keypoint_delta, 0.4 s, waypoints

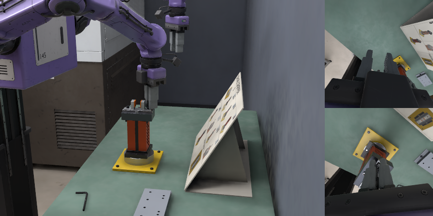R -34 390 1228, 0 100 0, 57 0 -82, 9. L 55 262 1531, 0 100 0, 50 0 -87, 28. Base. Camera 593, 0 31 95, 100 0 0

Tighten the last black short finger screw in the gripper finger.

R502500494515500496484500503 L500500500 B500500500
